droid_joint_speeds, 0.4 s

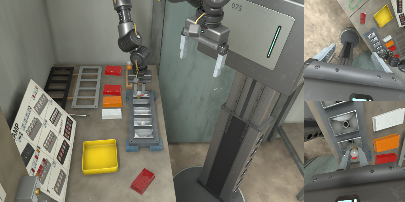R joints 34 79 -101 125 -30 -41 64, 167 -435 103, 0 0 -100, 76 -65 0, 24. L joints 137 -4 -97 118 -55 36 -139, 314 -40 541, 0 0 -100, 0 -100 0, 110. Torso joints 945. Base. Camera 890 315 967, -55 -51 -66, -71 70 6

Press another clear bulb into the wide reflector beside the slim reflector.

[0.19, -0.44, 0.09, 0.05, -0.63, -0.19, 0.70, 0.84, 0.00, 0.00, 0.00, 0.00, 0.00, 0.00, 0.00, 0.00, 0.000, 0.000, 0.000, 0.000]
